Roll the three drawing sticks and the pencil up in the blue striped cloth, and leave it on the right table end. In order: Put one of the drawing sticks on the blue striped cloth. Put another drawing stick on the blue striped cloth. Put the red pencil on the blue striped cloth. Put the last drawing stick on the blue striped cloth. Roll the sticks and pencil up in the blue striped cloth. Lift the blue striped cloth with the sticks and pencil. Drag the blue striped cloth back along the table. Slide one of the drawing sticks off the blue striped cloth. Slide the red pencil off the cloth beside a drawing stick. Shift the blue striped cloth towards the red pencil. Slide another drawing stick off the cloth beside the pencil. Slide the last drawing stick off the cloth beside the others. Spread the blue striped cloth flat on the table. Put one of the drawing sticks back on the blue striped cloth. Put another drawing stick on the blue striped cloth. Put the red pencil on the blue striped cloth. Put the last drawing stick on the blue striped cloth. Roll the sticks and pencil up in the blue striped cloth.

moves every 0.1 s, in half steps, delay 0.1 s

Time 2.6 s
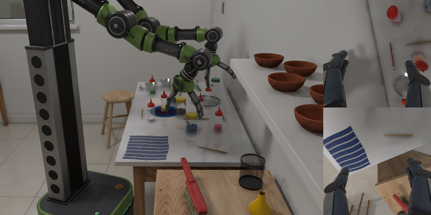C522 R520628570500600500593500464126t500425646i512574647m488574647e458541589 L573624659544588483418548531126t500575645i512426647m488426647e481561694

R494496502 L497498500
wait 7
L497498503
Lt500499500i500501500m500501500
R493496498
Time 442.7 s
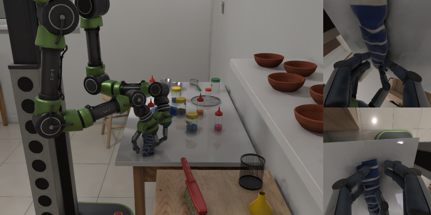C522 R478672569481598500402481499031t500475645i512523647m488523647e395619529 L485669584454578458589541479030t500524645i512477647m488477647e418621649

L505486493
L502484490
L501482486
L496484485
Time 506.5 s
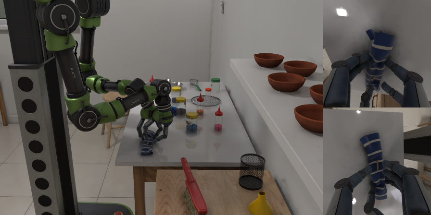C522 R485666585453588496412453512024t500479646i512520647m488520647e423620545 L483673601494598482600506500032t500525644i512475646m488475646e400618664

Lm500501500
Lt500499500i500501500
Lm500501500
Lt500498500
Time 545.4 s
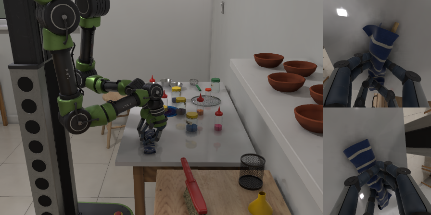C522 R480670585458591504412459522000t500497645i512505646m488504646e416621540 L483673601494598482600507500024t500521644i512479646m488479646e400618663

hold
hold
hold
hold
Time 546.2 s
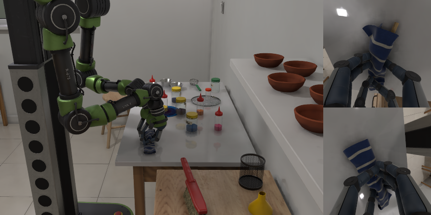C522 R480670585458591504412459522000t500497644i512505646m488504646e416621540 L483673601494598482600507500024t500521644i512479646m488479646e400618663

hold
hold
hold
hold
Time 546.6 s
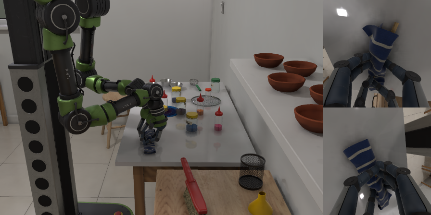C522 R480670585458591504412459522000t500497644i512505646m488504646e416621540 L483673601494598482600507500024t500521644i512479646m488479646e400618663

R497500503
R498500504
R498500507
R499498508
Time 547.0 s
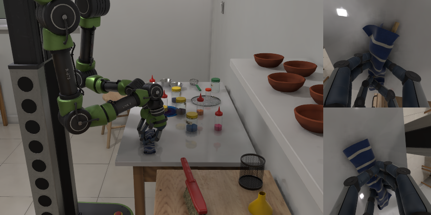C522 R480670585458591504412459522000t500497644i512505646m488504646e416621540 L483673601494598482600507500024t500521644i512479646m488479646e400618663

R499498508t500502500i500498500m500498500
R501498507t500501500m500499500
R501500507
R501500507t500502499m500498499
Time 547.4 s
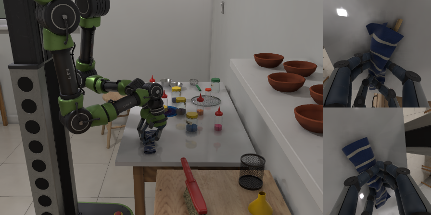C522 R480670586458591504412459522000t500496645i512505646m488504646e417621541 L483673601494598482600506500024t500521644i512479646m488479646e400618663

hold
hold
hold
L497498500
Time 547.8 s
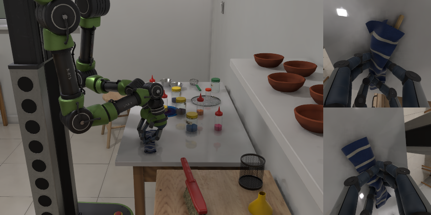C522 R480670587458591504412459522000t500496645i512505646m488504646e417621541 L483673601494598482600507500024t500521644i512479646m488479646e400618663

L499496498t500502501i500499500m500499500
L499494498t500508502i500493501m500493501
L500490500t500506501i500495501m500495501
L498484501t500513500i500487500m500487500
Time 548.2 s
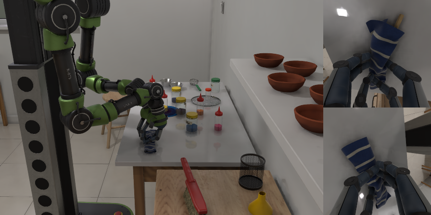C522 R481670587458591504412459522000t500496645i512505646m488504646e417621541 L483672601493598482600507500031t500525645i512476646m488476646e400618663

L498480501t500510500i500490500m500490500
L500480503
L498482504t500502500i500498500m500497500
L499478506
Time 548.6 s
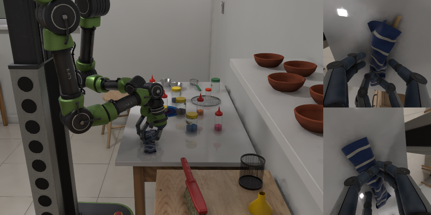C522 R480670587458591504412459522000t500496645i512505646m488504646e417621541 L483669602493598482600507500052t500535646i512466647m488466647e400618663

L499474508
L501474514503502500500t500496500i500503500m500503500
L504476517503506500500t500497500
L506484523501508502500t500495500i500505500m500505500
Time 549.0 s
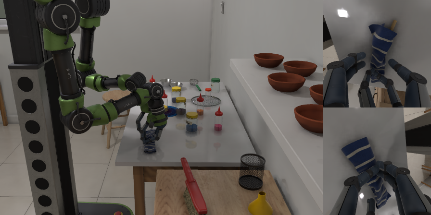C522 R480670587458591504412459522000t500496645i512505646m488504646e417621541 L483665604493598483600507499049t500533646i512467647m488467647e399618663

L507488525501510502500t500495500i500505500m500505500
L507494528501510502500t500495500i500505500m500505500
L507496528503512503500t500495500i500505500m500505500
L508498529503512503500t500495500i500505500m500505500
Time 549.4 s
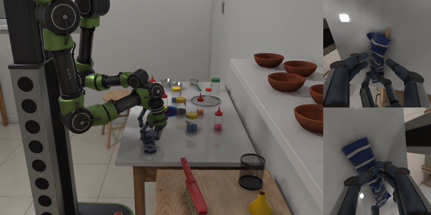C522 R480670587458591504412459522000t500496645i512505646m488504646e417621541 L484663608491598484599508493038t500528646i512473647m488472647e398618661

Rt500503499 L511498530503512503500t500495500i500508500m500509500
Ri500497499 L508500529503510500500t500495500i500505500m500505500
L508504529503510500500t500491500i500508500m500508500
L506508529503512503500t500495500i500505500
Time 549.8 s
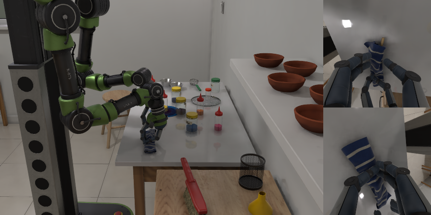C522 R481670587458591504412459522000t500497645i512505646m488504646e417621541 L486663613489598486599510487025t500522646i512479647m488479647e397618659

Rm500497499 L508512529503512503500t500495500i500505500m500505500
L509514526503510503500t500495500i500505500m500505500
L508512522504508502500t500495500i500505500m500505500
L504508515t500495500i500505500m500505500
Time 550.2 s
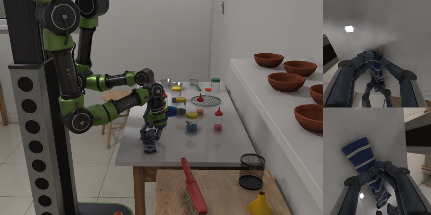C522 R481670587458591504412459522000t500496645i512505646m488504646e417621541 L488665618486598488597512480012t500515646i512486647m488486647e397618656

Rt500504499 L501504507503504500500t500495500i500505500m500505500
Ri500497499 Lt500495500i500505500m500505500
Rt500504498 Lt500495500i500505500m500505500
Ri500496498m500496498 Lt500495500i500505500m500505500
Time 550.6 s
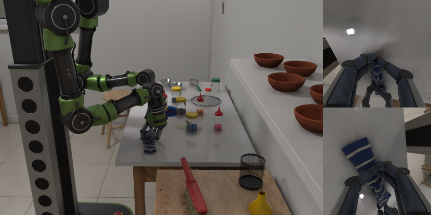C522 R481670587458591504412459522000t500497645i512505647m488504647e417621541 L488666620485598490597512478001t500509646i512491647m488491647e398618655

Rt500504498 Lt500497499i500503499m500503499
Lt500493497i500506498m500506498
Lt500489495i500508496m500509496
Lt500490495i500508496
